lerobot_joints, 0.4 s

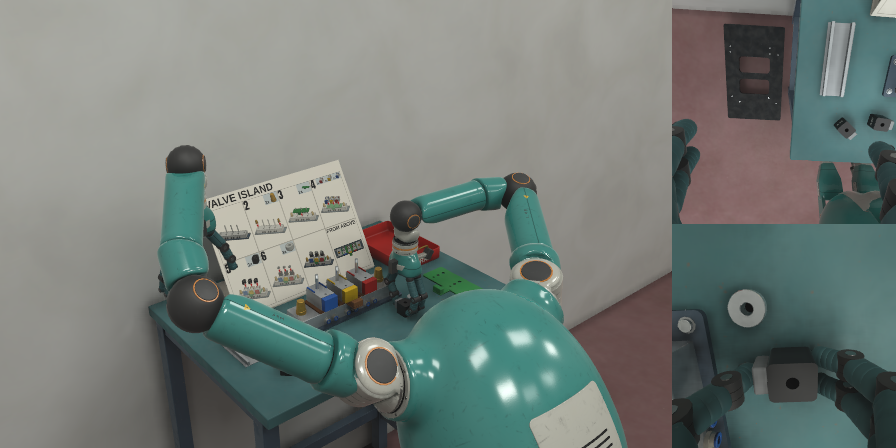R joints 127 74 -77 126 106 -88 -100, 412 -150 22, 0 1 -100, -100 0 0, 40, tips 0 -28 145, 12 28 146, -12 28 147. L joints 169 86 -104 84 -61 115 -57, 470 346 261, 0 0 -100, 0 -100 0, 126, tips 0 75 145, 12 -74 147, -12 -74 147. Torso joints 322. Base. Camera -750 920 1007, 72 -54 -44, -61 -79 -3
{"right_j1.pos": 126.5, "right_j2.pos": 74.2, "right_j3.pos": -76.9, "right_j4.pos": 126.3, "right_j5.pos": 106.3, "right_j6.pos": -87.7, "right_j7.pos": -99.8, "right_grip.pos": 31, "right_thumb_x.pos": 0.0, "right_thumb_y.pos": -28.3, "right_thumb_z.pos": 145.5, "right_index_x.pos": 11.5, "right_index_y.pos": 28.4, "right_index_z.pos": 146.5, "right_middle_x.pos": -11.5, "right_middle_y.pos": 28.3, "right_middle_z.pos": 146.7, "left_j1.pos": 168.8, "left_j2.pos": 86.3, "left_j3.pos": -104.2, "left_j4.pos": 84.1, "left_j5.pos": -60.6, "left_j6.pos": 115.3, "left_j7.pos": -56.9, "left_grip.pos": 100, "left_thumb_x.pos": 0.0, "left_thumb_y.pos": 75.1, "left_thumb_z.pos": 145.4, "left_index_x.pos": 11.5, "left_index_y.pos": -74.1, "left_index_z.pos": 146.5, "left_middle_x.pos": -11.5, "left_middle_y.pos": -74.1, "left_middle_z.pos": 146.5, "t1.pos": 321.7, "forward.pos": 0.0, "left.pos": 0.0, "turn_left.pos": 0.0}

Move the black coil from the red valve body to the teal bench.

{"right_j1.pos": 126.5, "right_j2.pos": 74.1, "right_j3.pos": -76.8, "right_j4.pos": 126.2, "right_j5.pos": 106.4, "right_j6.pos": -87.7, "right_j7.pos": -99.8, "right_grip.pos": 34, "right_thumb_x.pos": 0.0, "right_thumb_y.pos": -31.0, "right_thumb_z.pos": 145.5, "right_index_x.pos": 11.5, "right_index_y.pos": 30.7, "right_index_z.pos": 146.6, "right_middle_x.pos": -11.5, "right_middle_y.pos": 30.6, "right_middle_z.pos": 146.8, "left_j1.pos": 168.8, "left_j2.pos": 86.3, "left_j3.pos": -104.2, "left_j4.pos": 84.1, "left_j5.pos": -60.6, "left_j6.pos": 115.4, "left_j7.pos": -56.9, "left_grip.pos": 100, "left_thumb_x.pos": 0.0, "left_thumb_y.pos": 75.1, "left_thumb_z.pos": 145.4, "left_index_x.pos": 11.5, "left_index_y.pos": -74.1, "left_index_z.pos": 146.5, "left_middle_x.pos": -11.5, "left_middle_y.pos": -74.1, "left_middle_z.pos": 146.5, "t1.pos": 321.7, "forward.pos": 0.1, "left.pos": 0.0, "turn_left.pos": 0.0}
